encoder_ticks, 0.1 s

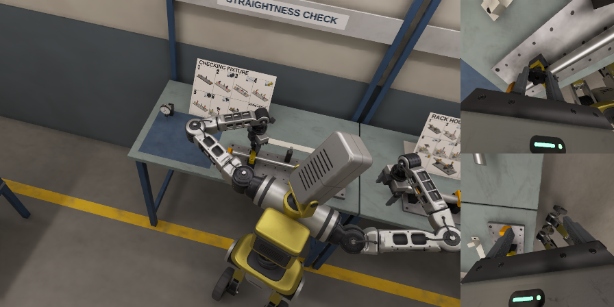R joints 129 64 -108 113 -68 100 -79, 370 -282 200, 0 0 -100, -80 -60 0, 100. L joints 98 76 -88 124 -83 97 -163, 343 304 107, 0 0 -100, -52 -85 0, 32. Torso joints 372. Base. Camera -634 -30 1348, 56 26 -79, 52 -85 8
3516,2776,820,3335,1277,3181,1155,100,3165,2912,1044,3463,1105,3151,199,32,372,0,0,2048

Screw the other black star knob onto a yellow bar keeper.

3515,2776,820,3335,1277,3181,1155,100,3165,2912,1044,3463,1105,3151,198,47,372,0,0,2048
